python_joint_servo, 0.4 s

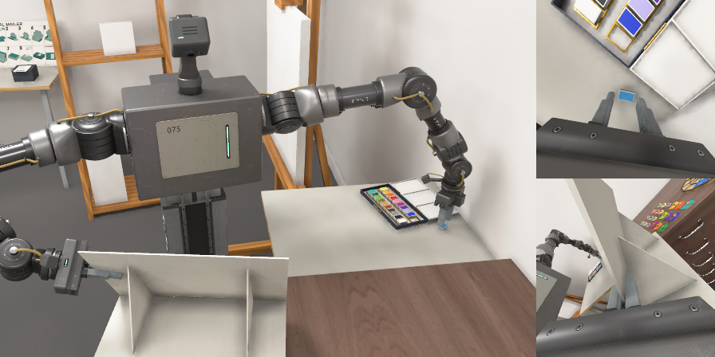R joints 83 82 -103 125 -11 31 -83, 418 -247 1065, 18 95 -27, 81 -30 -50, 3. L joints 139 70 135 77 -2 28 131, 203 790 838, 0 0 -100, -47 88 0, 38. Torso joints 755. Base. Camera 1306 -180 1798, -82 26 -51, 30 95 0
right.servo_j([1.448, 1.424, -1.791, 2.175, -0.187, 0.547, -1.456])
right.gripper.move(0.003)
left.servo_j([2.419, 1.227, 2.357, 1.338, -0.040, 0.491, 2.286])
left.gripper.move(0.038)
torso.move(0.755)
base.move(0.000, 0.000, 0.000)

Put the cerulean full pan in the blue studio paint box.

right.servo_j([1.439, 1.425, -1.794, 2.173, -0.168, 0.554, -1.459])
right.gripper.move(0.000)
left.servo_j([2.336, 1.270, 2.460, 1.296, -0.069, 0.483, 2.263])
